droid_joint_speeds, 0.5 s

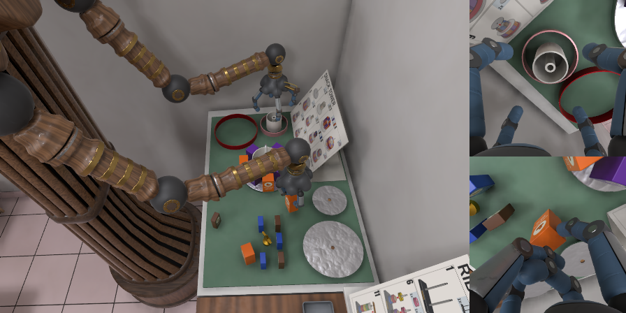R joints 6 30 -32 67 15 -92 8, 723 -88 123, 0 0 -100, 96 27 0, 0, tips 0 20 149, 31 1 181, 0 -24 107, -30 1 180. L joints -4 23 25 78 -10 -99 77, 687 381 149, 0 0 -100, 13 -99 0, 136, tips 0 78 178, 78 0 179, 0 -78 179, -78 0 179. Torso joints 607. Base. Camera 602 -698 1195, -8 60 -79, 100 1 -9

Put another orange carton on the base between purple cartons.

[-0.26, 0.17, 0.04, 0.11, 0.07, -0.27, 0.54, 1.00, 0.000, 0.000, 0.000, 0.000, 0.000, 0.000, 0.000, 0.000, 0.000, 0.000, 0.000, 0.000, 0.00, 0.00, 0.00, 0.00, 0.00, 0.00, 0.00, 0.30, 0.000, 0.000, 0.000, 0.000, 0.000, 0.000, 0.000, 0.000, 0.000, 0.000, 0.000, 0.000, 0.000, 0.000, 0.000, 0.000]
